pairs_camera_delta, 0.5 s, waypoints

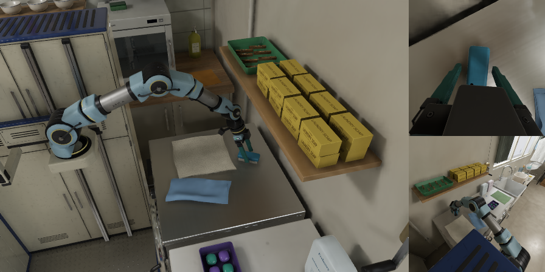R 205 86 1431, 38 78 50, -33 62 -72, 68. Camera 1023, -4 -77 -64

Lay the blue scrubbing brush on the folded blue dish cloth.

position x=+1 y=+6 z=+5 rotation rx=+0.4 ry=+0.0 rz=-0.1 grip=-40
